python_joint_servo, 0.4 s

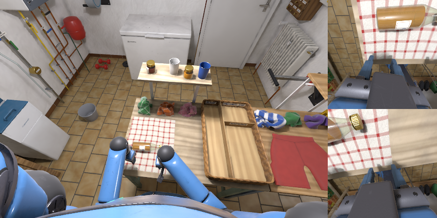R joints -46 -5 102 0 -97 46, 305 20 80, 0 0 -100, 0 -100 0, 50. L joints 4 -18 114 0 -97 -15, 323 230 84, 0 0 -100, -20 -98 0, 50. Torso joints 802. Base. Head 6 54. Camera 103 7 918, 58 6 -81, 10 -99 0
right.servo_j([-0.808, -0.087, 1.778, -0.001, -1.689, 0.807])
right.gripper.move(0.050)
left.servo_j([0.061, -0.311, 1.992, 0.003, -1.685, -0.264])
left.gripper.move(0.050)
torso.move(0.802)
base.move(0.000, 0.000, 0.000)
head.move(0.100, 0.946)

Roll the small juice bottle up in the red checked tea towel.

right.servo_j([-0.888, -0.032, 1.612, 0.002, -1.575, 0.887])
left.servo_j([0.108, -0.372, 1.907, 0.003, -1.533, -0.122])
